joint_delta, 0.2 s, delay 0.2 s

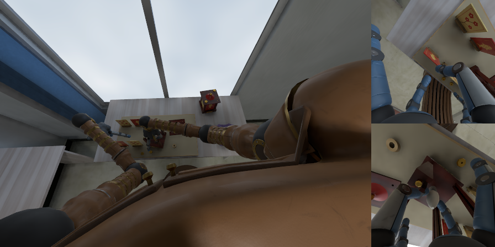R joints 8 24 -67 75 22 -84 3, 528 98 838, 0 0 -100, 61 79 0, 36, tips 0 -28 179, 122 0 173, 0 28 178, -120 0 174. L joints -33 16 61 99 -14 -106 131, 576 397 970, 0 0 -100, 95 -31 0, 24, tips 0 22 179, 145 0 158, 0 -21 179, -145 0 158. Torso joints 624. Camera 95 -20 1847, 41 -15 -90, -35 -94 0

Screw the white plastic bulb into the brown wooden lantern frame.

R523526441501534512280504t500498500i519500488m500502500r480500487 L500500500501500499500499t500500500i500500500m500500500r500500500
